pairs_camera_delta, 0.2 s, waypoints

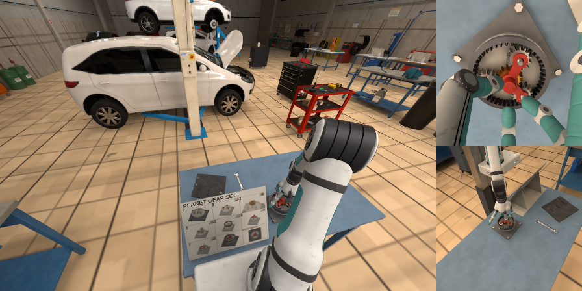R 379 293 844, 1 76 65, -22 -63 74, 31, tips 0 -24 147, 110 -35 132, 14 19 146, -14 18 147, -113 -37 129. Base. Camera 883, 0 -78 -63

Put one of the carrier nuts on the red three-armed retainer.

position x=+0 y=+0 z=+0 grip=+71 thumb thumb_x=+0 thumb_y=-43 thumb_z=+6 index index_x=+4 index_y=-1 index_z=-4 middle middle_x=+25 middle_y=+34 middle_z=+6 ring ring_x=-25 ring_y=+35 ring_z=+6 little little_x=+0 little_y=+0 little_z=+0 | base forward=+0 left=+0 turn_left=+0.0
